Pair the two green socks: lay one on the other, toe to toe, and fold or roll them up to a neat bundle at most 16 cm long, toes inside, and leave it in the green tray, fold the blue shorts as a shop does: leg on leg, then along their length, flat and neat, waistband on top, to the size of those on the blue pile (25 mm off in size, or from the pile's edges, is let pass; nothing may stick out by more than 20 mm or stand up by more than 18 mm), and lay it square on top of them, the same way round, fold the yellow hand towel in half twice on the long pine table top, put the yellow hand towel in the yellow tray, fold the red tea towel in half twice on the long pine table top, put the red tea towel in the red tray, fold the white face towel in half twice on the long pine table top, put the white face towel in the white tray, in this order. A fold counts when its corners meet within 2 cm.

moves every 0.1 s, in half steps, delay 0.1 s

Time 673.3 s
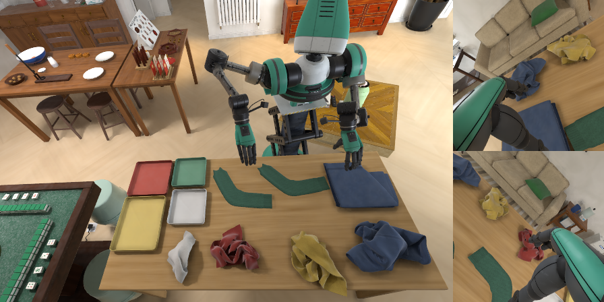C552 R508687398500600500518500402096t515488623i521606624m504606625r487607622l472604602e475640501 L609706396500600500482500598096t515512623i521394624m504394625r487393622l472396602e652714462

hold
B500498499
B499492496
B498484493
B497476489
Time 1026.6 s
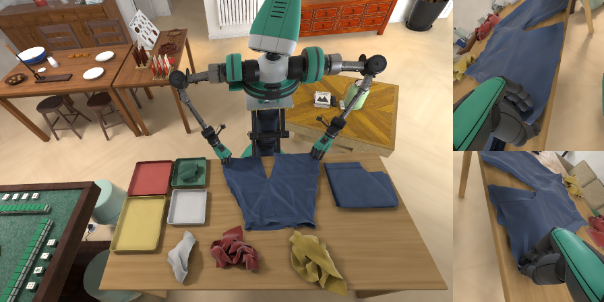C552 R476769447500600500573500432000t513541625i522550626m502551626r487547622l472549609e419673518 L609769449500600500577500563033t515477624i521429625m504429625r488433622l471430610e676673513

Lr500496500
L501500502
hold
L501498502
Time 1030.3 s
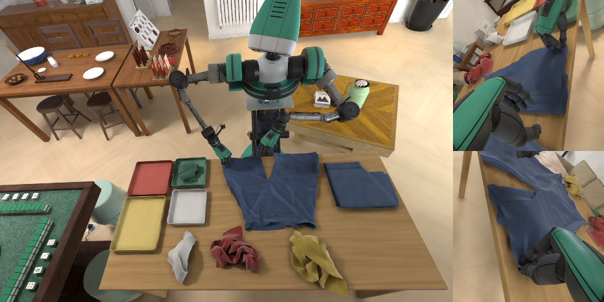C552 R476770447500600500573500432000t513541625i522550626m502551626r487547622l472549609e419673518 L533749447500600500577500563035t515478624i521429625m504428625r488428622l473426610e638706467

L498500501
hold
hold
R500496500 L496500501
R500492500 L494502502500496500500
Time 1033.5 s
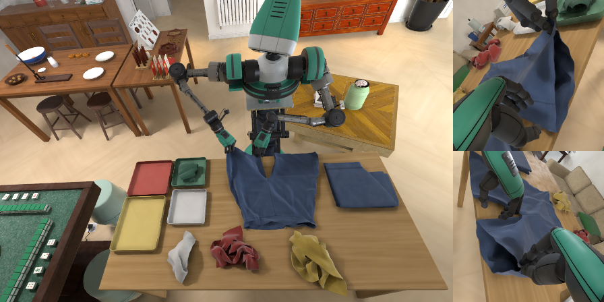C552 R485740446500600499573500432000t513541625i522550626m502551626r487547622l472549609e419668527 L524754449499600500559500581035t515478624i521429625m504428625r488428622l473426610e624716466

R511482500
R506488500
hold
hold
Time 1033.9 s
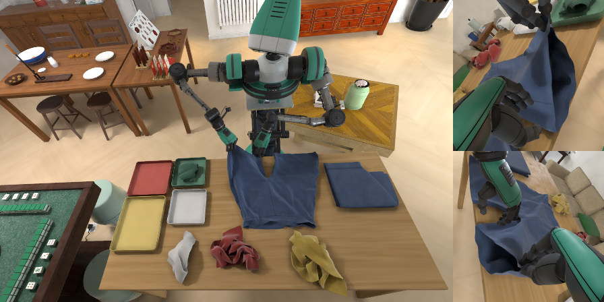C552 R487737446500600500573500432000t513541625i522550626m502551626r487547622l472549609e419668526 L524754449499600500559501581035t515478624i521429625m504428625r488428622l473426610e624716466

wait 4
L496500501500498500500
L493502505500494500500e488500496
L488506509500490500500
L483508511500486500500
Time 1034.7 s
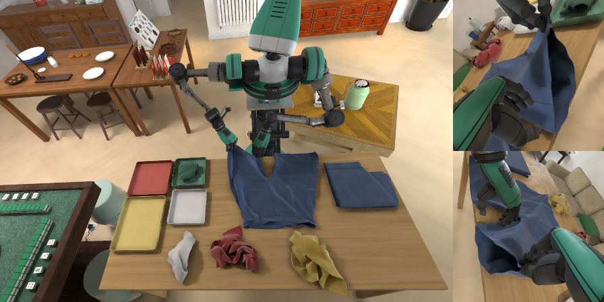C552 R487737446500600500573500432000t513541625i522550626m502551626r487547622l472549609e419668526 L523755449499600500557500582035t515478624i521429625m504428625r488428622l473426610e623716466

L477512513500484500500
L476516511499482498500
L479520508500484500500
L482522503500486500500
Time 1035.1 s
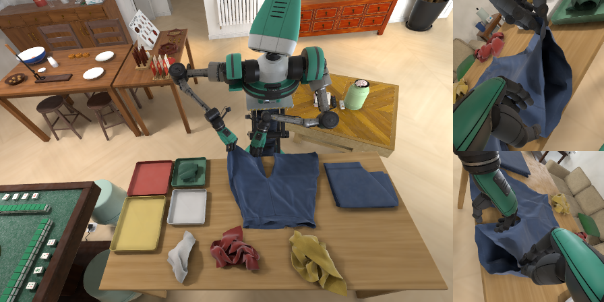C552 R487737446500600500573500432000t513541625i522550626m502551626r487547622l472549609e419668526 L519757451500600500547500588035t515478624i521429625m504428625r488428622l473426610e616719467

L487526499500488500500
L489528498500490500500
L492528496500492500500
L494524496500494500500
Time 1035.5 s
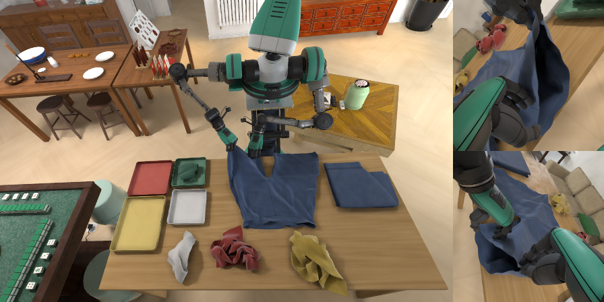C552 R487737446500600500573500432000t513541625i522550626m502551626r487547622l472549609e419668526 L516763451500600500539500592035t515478624i521429625m504428625r488428622l473426610e611722469

L497516497500496500500
L499510498
hold
L500502500
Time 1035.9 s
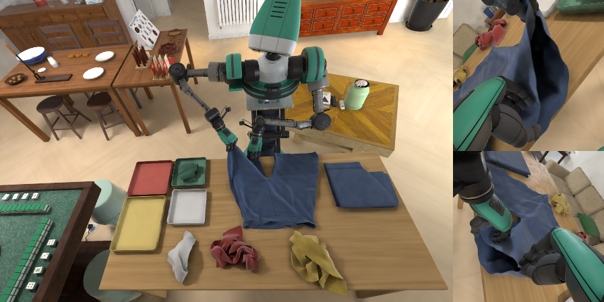C552 R487737446500600500573500432000t513541625i522550626m502551626r487547622l472549609e419668526 L515767451500600500536500593035t515478624i521429625m504428625r488428622l473426610e609723470

hold
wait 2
Lt500496500i500505500m500505500r500505500l500503500
hold
Lt499496500i500505500m500505500r500505500l500504500
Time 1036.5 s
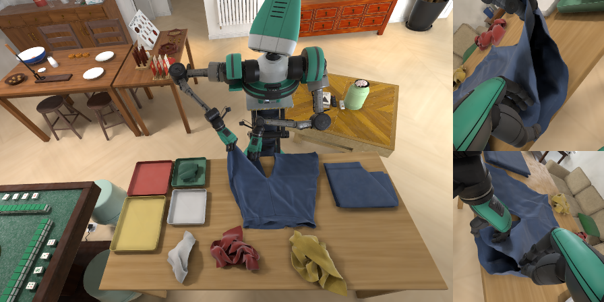C552 R487737446500600500573500432000t513541625i522550626m502551626r487547622l472549609e419668526 L514767451500600500536500593031t516476624i521431626m504430625r488430622l472427610e609724470

Lt499496500i500505500m500505500r500505500l500505500
Li500505500m500505500r500505500
Lt500497500i500505500m500505500r500505500l500505500
Lt500497500i500506500m500505500r500505500l500506499
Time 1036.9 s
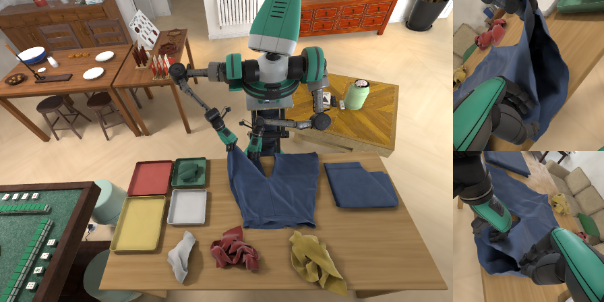C552 R487737446500600500573500432000t513541625i522550626m502551626r487547622l472549609e419668526 L514767451500600500536500593020t515472624i521437626m504437625r488437622l472433610e609724470

Lt500496500i500506500m500505500r500505500l500506499
Lt500496500i500506500m500505500r500505500l500506500
Lt500496501i500506500m500506500r500505500l500505500
Lt500496501i500506500m500506500r500505500l500505500
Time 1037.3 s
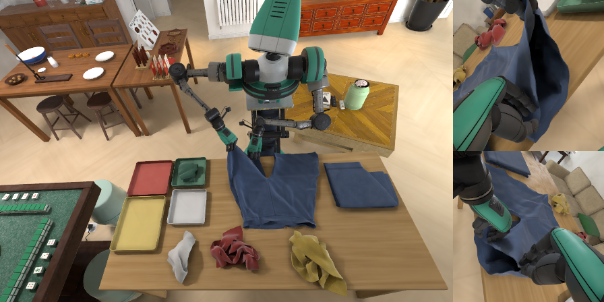C552 R487737446500600500573500432000t513541625i522550626m502551626r487547622l472549609e419668526 L514767451500600500536500593010t515468624i521444626m504443626r488443622l472440609e609724470

Lt500495500i500506499m500506499r500505500l500505500
Lt500493500i500507499m500506500r500505500l500505500
Lt500493500m500505500r500505500l500505500
Lt500494499m500505500r500505500l501505500
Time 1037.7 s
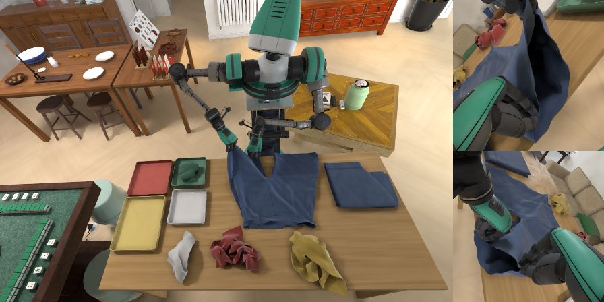C552 R487737446500600500573500432000t513541625i522550626m502551626r487547622l472549609e419668526 L514767451500600500536500593000t515462625i521451625m504450626r488449622l472446609e609724470

Lt500492499i500503499l501504500
Lt500492499
L499498498
Lt501493498i499503499m500502499l500501500
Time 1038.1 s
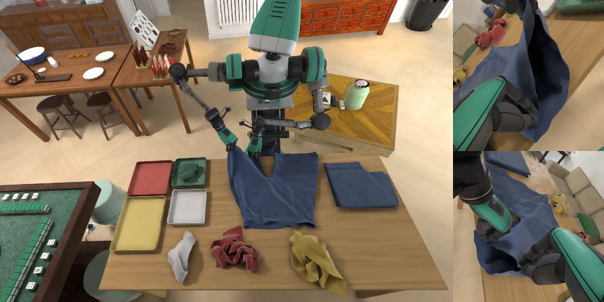C552 R487737446500600500573500432000t513541625i522550626m502551626r487547622l472549609e419668526 L514767451500600500536500593000t515460626i522450625m504452626r488453622l473450609e609724470

Lt502481493i498510496m501505497
Lt503469486i497517492m501508495
Lt505462480i497522489m501511493
Lt505463481m501510494
hold
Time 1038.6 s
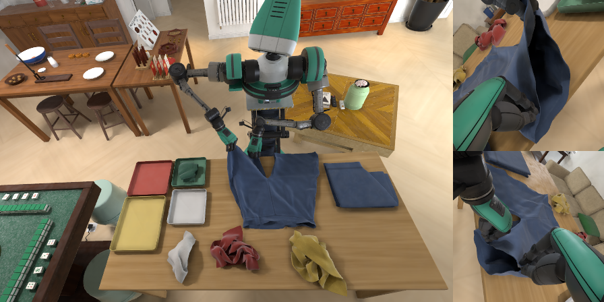C552 R487737446500600500573500432000t513541625i522550626m502551626r487547622l472549609e419668526 L514767450500600500536500593000t514455624i523450625m504453625r488453622l473451609e609723470

hold
hold
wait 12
L502496499t506470484i496520491m502508495r500499500l499499500
L503490501t503490495i498504498m500495500r498487502l497489503
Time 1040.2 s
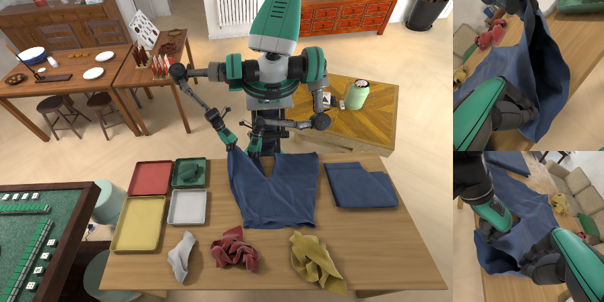C552 R487737446500600500573500432000t513541625i522550626m502551626r487547622l472549609e419668526 L514767450500600500536500593000t514452624i522450626m503453625r488453622l473451609e609723470

L504484500500504500500t501522502i499480501m499471503r498469502l498474503e505490490
L505478502500506500500t501539501i500466501m499460502r499467501l501468501
L508470504500506500500t501539501i500471500m500470500r500472498l502474498
L508464504500508500500t500527499i499479498m501486497r502486498l501485498
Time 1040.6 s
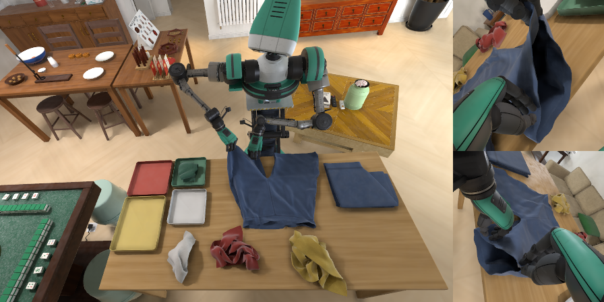C552 R487737446500600500573500432000t513541625i522550626m502551626r487547622l472549609e419668526 L515764451500600500538500593020t515467625i522434627m503429628r486427624l470428613e610722468

L506466504500508500500m501495498r501493498l501490497
L505474502500506500500m500496499
L504482500
L503488501500502500500
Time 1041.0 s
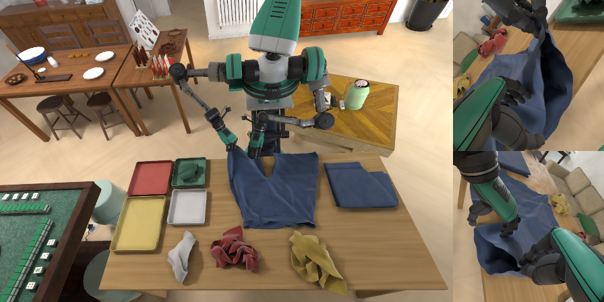C552 R487737446500600500573500432000t513541625i522550626m502551626r487547622l472549609e419668526 L517757451500600500543500590065t515493624i521413625m504414626r487413622l473413610e612720467

hold
hold
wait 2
R502498499 L504498499 B499499500
R506498498 L507498497 B499497500
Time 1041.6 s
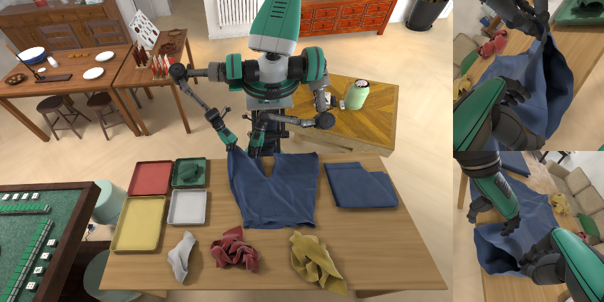C552 R487737446500600500573500432000t513541625i522550626m502551626r487547622l472549609e419668526 L517756451500600500543500590066t515494624i521413625m504413625r487412621l473413610e613720467

R509498497 L509500497 B498495500
R513500495 L511500494 B497494500
R517500494 L514500493 B496492500
R519498493 L521498492 B496490500
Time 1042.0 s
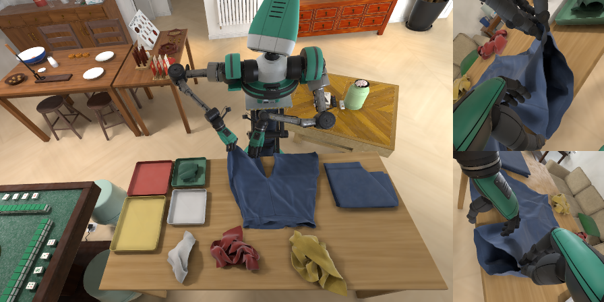C552 R487737446500600500574500432000t513541625i522550626m502551626r487547622l472549609e417668525 L517756451500600500543500590066t515494624i521413625m504413625r487412621l473413610e613720468

R522498492 L522500492 B495489500
R524500489 L524500489e527488498 B495488500
R526500488 L526500488 B494486500
R527498488 L527500488 B494485500
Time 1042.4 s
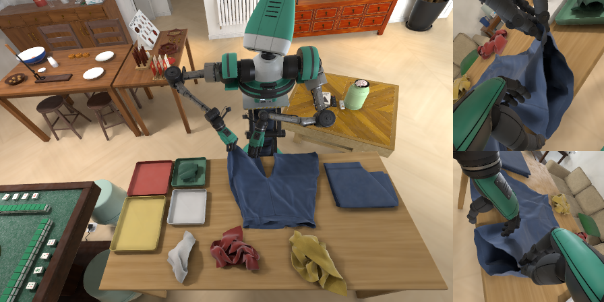C552 R487737446500600500573500432000t513541625i522550626m502551626r487547622l472549609e412670521 L517756451500600500543500590066t515494624i521413625m504413625r487412621l473413610e613718470

R528500490 L528500490 B494485501
R528498490 L528498490 B494486501
R529498487 L531500486 B493485500
R531498486 L531500486 B493485500
